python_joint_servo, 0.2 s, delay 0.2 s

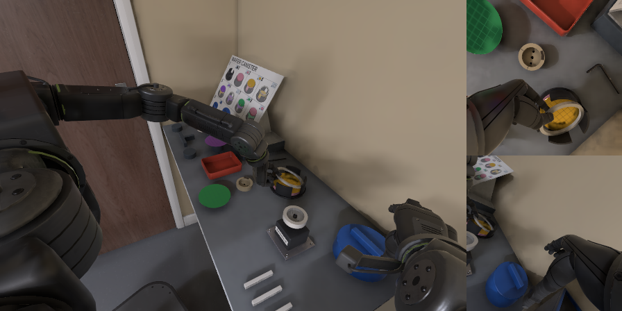R joints 89 108 -94 116 98 -23 -11, 453 -452 1040, 41 10 -91, 88 20 42, 81, tips 13 -10 103, 18 89 104, 3 90 105, -11 90 102, -24 88 86. L joints 78 -4 -95 70 62 -66 -128, 575 -150 907, 78 -41 -48, 43 -22 88, 0, tips 13 -31 104, 14 -45 105, 6 -38 54, -9 -35 48, -18 -35 44. Torso joints 729. Base. Camera 131 -421 1352, 56 59 -58, 72 -69 -1
right.servo_j([1.552, 1.880, -1.647, 2.025, 1.707, -0.409, -0.195])
right.gripper.move(0.081)
right.move_thumb(0.013, -0.010, 0.103)
right.move_index(0.018, 0.089, 0.104)
right.move_middle(0.003, 0.090, 0.105)
right.move_ring(-0.011, 0.090, 0.102)
right.move_little(-0.024, 0.088, 0.086)
left.servo_j([1.369, -0.067, -1.665, 1.213, 1.073, -1.143, -2.229])
left.gripper.move(0.000)
left.move_thumb(0.013, -0.031, 0.104)
left.move_index(0.014, -0.045, 0.105)
left.move_middle(0.006, -0.038, 0.054)
left.move_ring(-0.009, -0.035, 0.048)
left.move_little(-0.018, -0.035, 0.044)
torso.move(0.729)
base.move(0.000, 0.000, 0.000)

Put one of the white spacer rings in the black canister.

right.servo_j([1.552, 1.879, -1.648, 2.024, 1.708, -0.408, -0.195])
left.servo_j([1.292, -0.069, -1.628, 1.192, 0.994, -1.147, -2.248])
left.move_thumb(0.013, -0.033, 0.103)
left.move_index(0.014, -0.043, 0.104)
